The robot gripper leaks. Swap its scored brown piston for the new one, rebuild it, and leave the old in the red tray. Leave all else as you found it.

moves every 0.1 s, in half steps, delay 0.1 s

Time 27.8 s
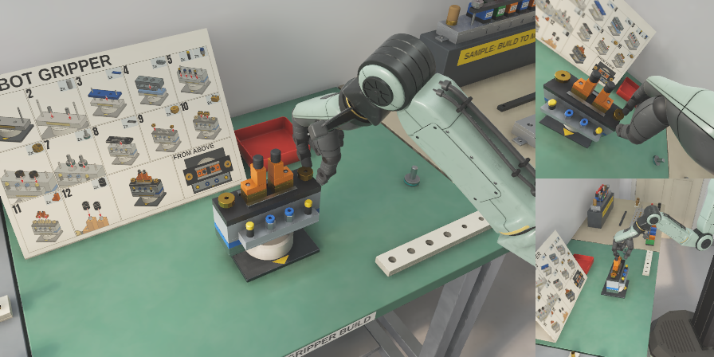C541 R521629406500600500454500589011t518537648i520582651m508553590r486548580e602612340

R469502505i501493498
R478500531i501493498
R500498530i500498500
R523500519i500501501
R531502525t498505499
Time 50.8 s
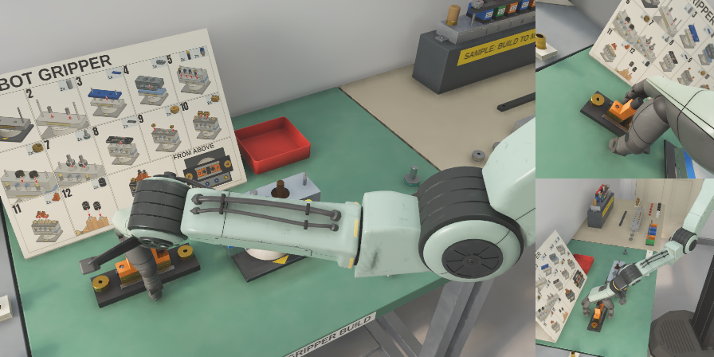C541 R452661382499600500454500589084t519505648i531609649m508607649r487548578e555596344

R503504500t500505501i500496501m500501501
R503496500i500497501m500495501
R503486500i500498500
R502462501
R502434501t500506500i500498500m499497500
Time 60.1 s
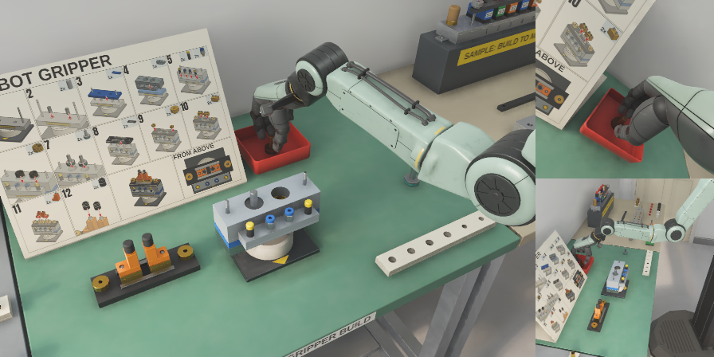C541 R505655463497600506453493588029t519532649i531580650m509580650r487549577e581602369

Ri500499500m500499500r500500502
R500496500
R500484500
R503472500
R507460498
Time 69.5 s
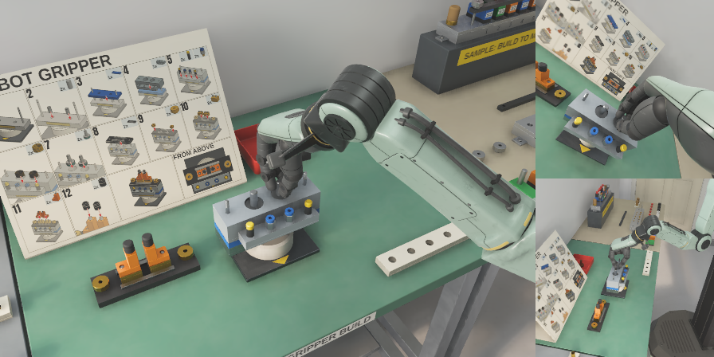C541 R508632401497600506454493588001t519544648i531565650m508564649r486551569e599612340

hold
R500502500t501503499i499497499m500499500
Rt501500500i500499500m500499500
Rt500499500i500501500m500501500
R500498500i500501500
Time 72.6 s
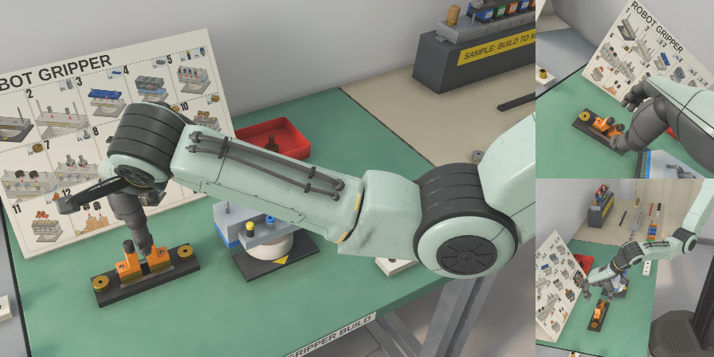C541 R452636382500600500454500589067t519513649i531599650m508599650r487549579e554595344

R501520498500504500500
R501538498
R500554500
R500568500
R500570500
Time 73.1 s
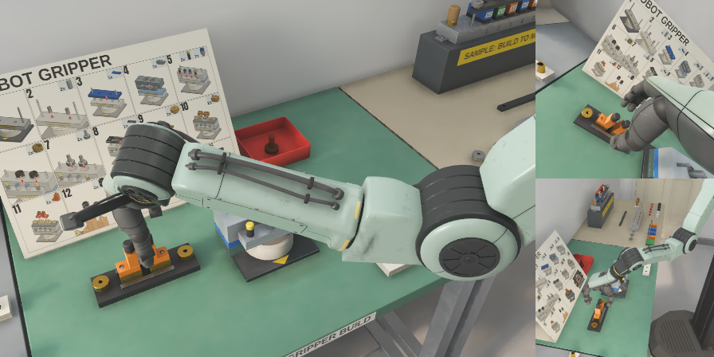C541 R453644382500600500455500589067t519513649i531599650m508599650r487549579e555596344

R500558500
R500542500
R500530500
R501524498
R500518500
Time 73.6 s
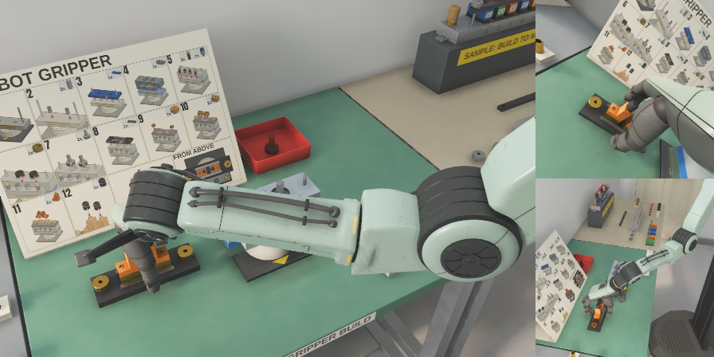C541 R453658382500600500455500589067t519513649i531599650m508599650r487549579e555596343

R500514500500502500500
R500508500
hold
hold
Rt501503500i500497500m500497501
Rt501504500i500495500m500495501
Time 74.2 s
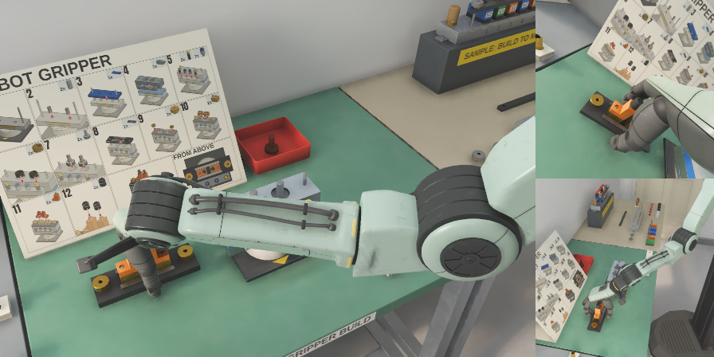C541 R452660382500600500456500590067t519513649i530598650m508599650r487549579e555595343

Rm500495500
Rt500504500i500495500m500495500
Rt500504500i500495500m500495500
Rt500504500i500495500m500495500
Rt500505500i500495500m500495500
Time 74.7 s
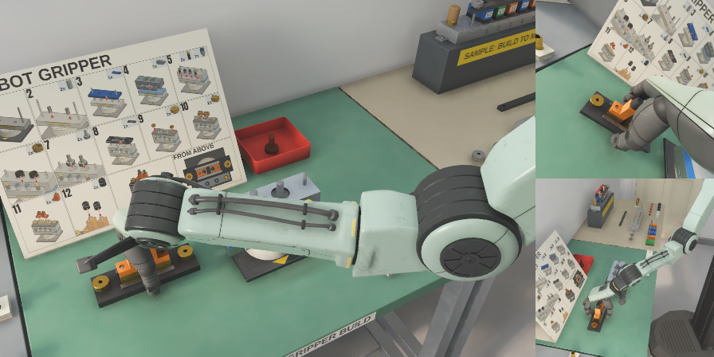C541 R452660382500600500456500590058t519516649i531592650m508593650r487549579e554595343

Ri500499500m500495500
Rt501505500m501500500
Rt501505500m500501500
Rt501507499i500496499m500497499
Rt502521496i499488498m499489497r500500498
Rt503534492i498481496m499482495r500500496
Rt503537490i498480496m499480494
Rt503538490i498479496m500480494r500500497
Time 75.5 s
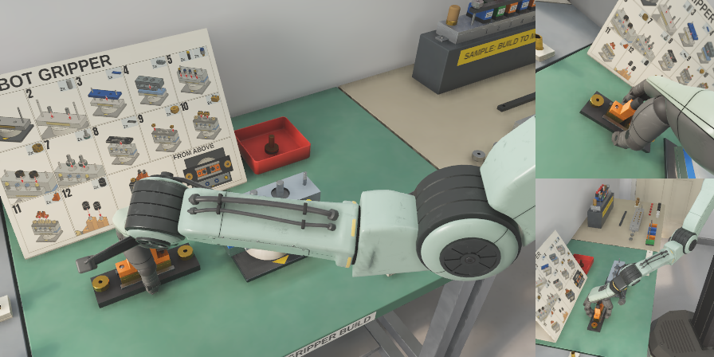C541 R452661382499600500456500590050t519520648i530589650m508590649r487549576e555596343

R503508500r500500497
Rr500500497
R503506500r500501497
R503502500r500501497
R501498498
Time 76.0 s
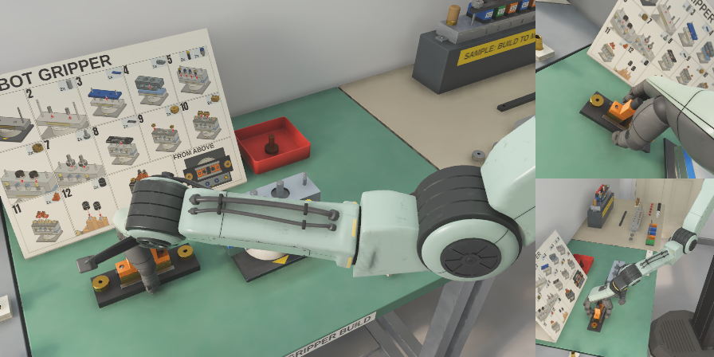C541 R452660382499600500456500590050t519521649i531589650m508589649r487549572e555596343

R501494498i498480495r500501497
R503490500
R500486500
R499482502r500501498
R497482500
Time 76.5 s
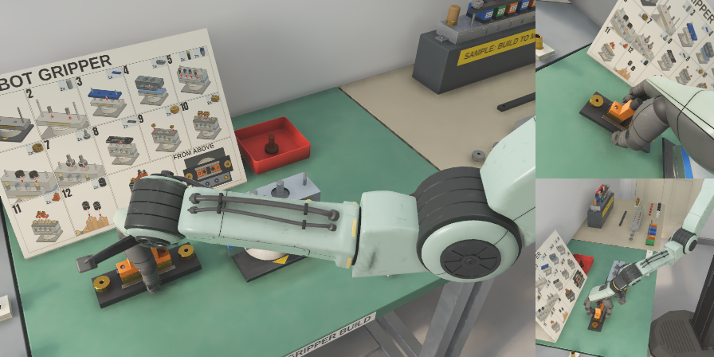C541 R453660382500600500456500590050t519520649i531589650m509589650r487551569e555596343

R500488500
R500486500
hold
hold
hold
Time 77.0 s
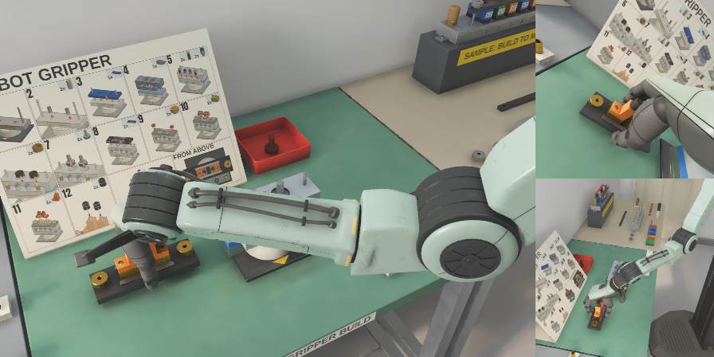C541 R452658382500600500456500590050t519520649i531589650m509589650r487551567e555596343

hold
R500488500
R501482498
R501470498
R503460500
R500446500
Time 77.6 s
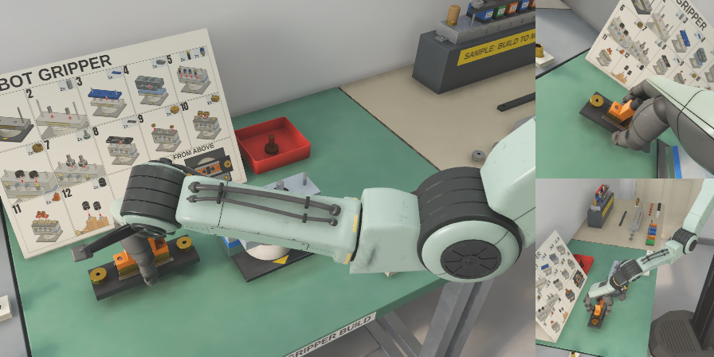C541 R452654382500600500456500590050t519520649i531589650m509589650r487551567e555596343

R500438500
R500424500
R502416501
R502418501
R506428502
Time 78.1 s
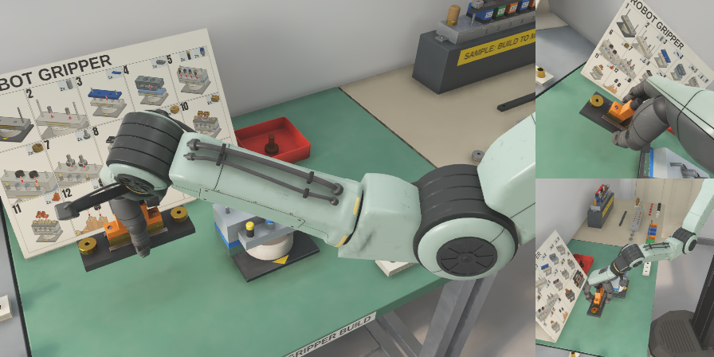C541 R452636382499600500456500590050t519520649i531589650m509589650r487551567e554595344

R511440505
R516450512
R524460518
R533468522
R544478528
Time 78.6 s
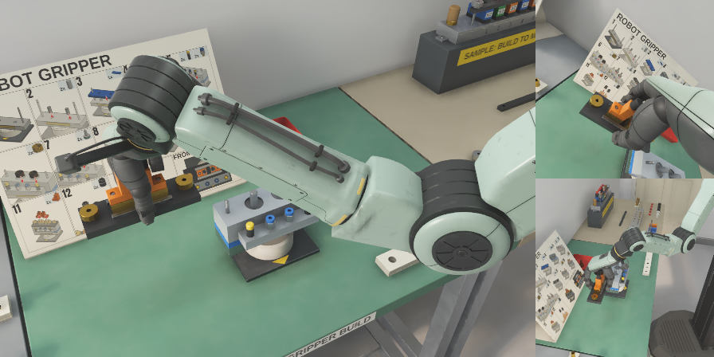C541 R457623385500600500456500590050t519520649i531589650m509589650r487551567e553595345

R552484533500498500500
R566488538
R579492538
R588492532
R594492527
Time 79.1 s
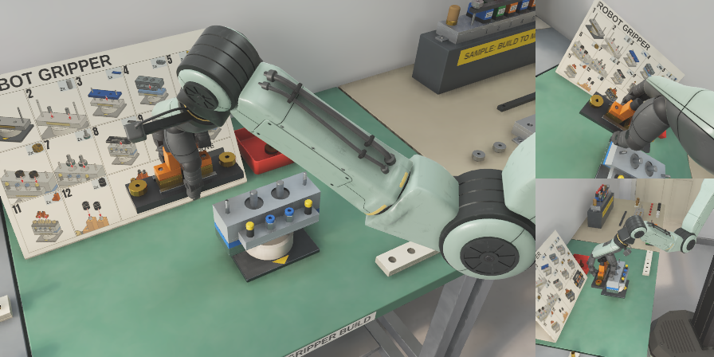C541 R477620396499600500455500589050t519520649i531589650m509589650r487551567e568602348

R589492518
R580492509
R568492502
R554494500
R542500501500498497500
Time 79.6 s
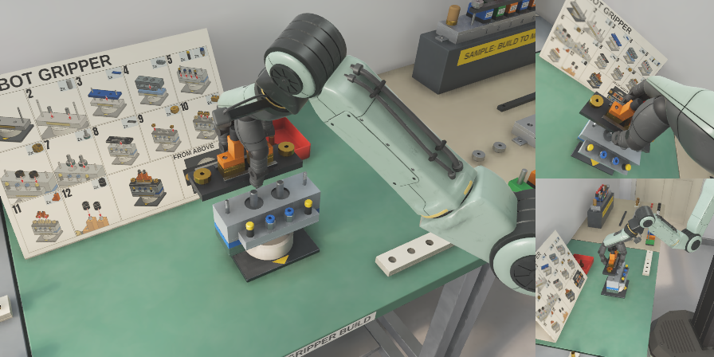C541 R497619399499600500455500589050t519520649i531589650m509589650r487551567e582608346

R532508501
R520516500
R512518501
R504516501
R503510500
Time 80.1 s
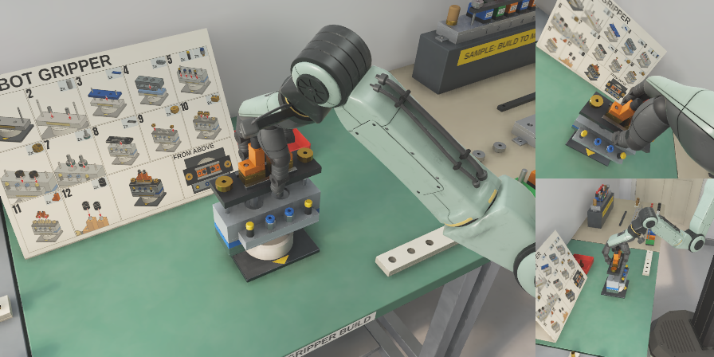C541 R502624399500600500454500589050t519520649i531589650m509589650r487551567e588609345

hold
R500496500
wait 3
R501496498t504539489
R503498500500502500500
R503498500
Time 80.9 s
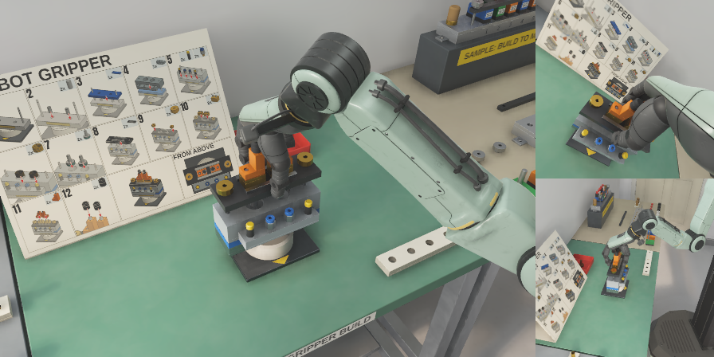C541 R502625399500600500454500589050t519520649i531589650m509589650r487551567e589610344

R500500500
R500500500
R501502498
R501502498
R500502500
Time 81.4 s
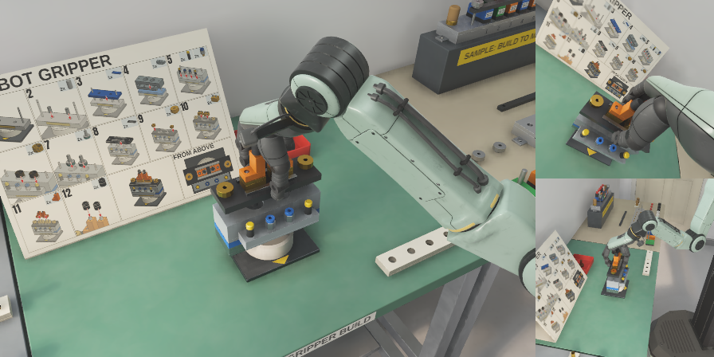C541 R502627399500600500455501589050t519520649i531589650m509589650r487551567e589610344

R502500501
R503500500
hold
hold
R500494500
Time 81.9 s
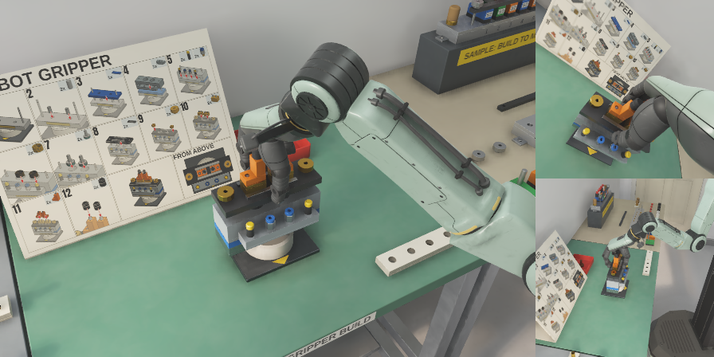C541 R502628399500600500455501589050t519520649i531589650m509589650r487551567e590610344

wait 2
R500498500
R500500500
R501502498
R501504498
R502504501
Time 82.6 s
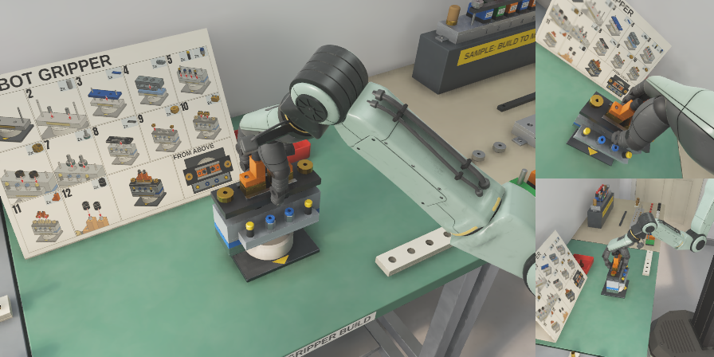C541 R502629399500600500455501589050t519520649i531589650m509589650r487551567e590610344

R502502501
R500502500
R500504500
R500504500
R500502500
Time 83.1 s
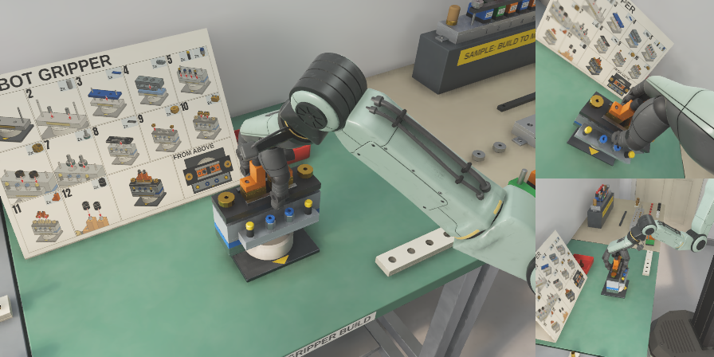C541 R502632399500600500455501589050t519520649i531589650m509589650r487551567e591610343

R500502500
R500502500
R500500500
R500500500
hold
hold
R500496500
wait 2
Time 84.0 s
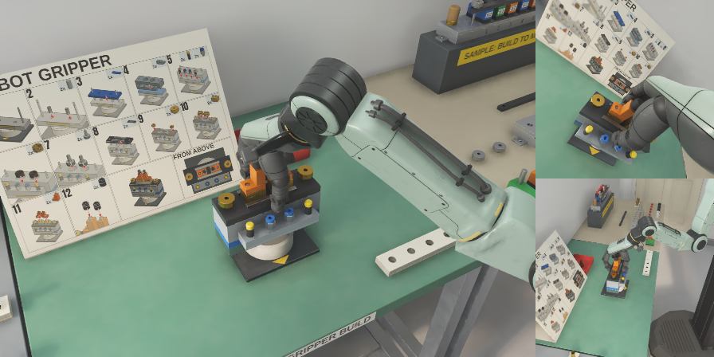C541 R502633399500600499455501589050t519520649i531589650m509589650r487551567e591610343

hold
R500494500
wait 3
R500500500t503528494i499487497m499486496
R500504500t501508499i500496499m500496499
R503504500t500499500i500501500m500501500
hold
R500504500i500501500m500501500
